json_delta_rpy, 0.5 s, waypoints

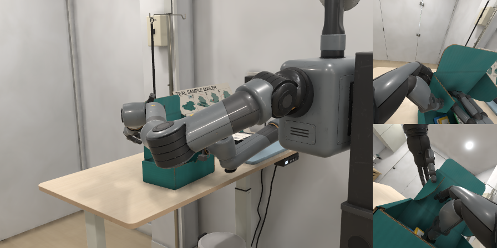R 577 174 976, 70 24 -68, 64 20 74, 96, tips 17 -10 123, 29 104 124, 6 108 124, -18 107 121. L 607 242 1055, 15 -76 -63, -98 -19 1, 41, tips 17 -18 124, 26 -75 124, 6 -75 125, -15 -76 121. Base. Camera -587 1022 1392, 76 -61 -21, -63 -78 -3

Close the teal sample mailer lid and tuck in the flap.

{"right": {"position": {"x": 1.5, "y": -1.3, "z": -12.8}, "rotation": {"roll": -0.3, "pitch": 0.1, "yaw": -0.1}, "thumb": {"thumb_x": -0.2, "thumb_y": -24.3, "thumb_z": -12.1}, "index": {"index_x": -0.1, "index_y": 0.8, "index_z": 0.1}, "middle": {"middle_x": 0.0, "middle_y": -0.2, "middle_z": 0.3}, "ring": {"ring_x": 0.1, "ring_y": 0.2, "ring_z": -0.1}}, "left": {"position": {"x": 4.9, "y": -6.0, "z": -1.1}, "rotation": {"roll": -1.3, "pitch": 0.1, "yaw": 1.7}, "grip": 0.41, "thumb": {"thumb_x": 1.1, "thumb_y": 0.4, "thumb_z": 0.3}, "index": {"index_x": 0.0, "index_y": 2.0, "index_z": 0.0}, "middle": {"middle_x": 0.0, "middle_y": 3.0, "middle_z": 0.0}, "ring": {"ring_x": 0.0, "ring_y": 4.0, "ring_z": 0.0}}}
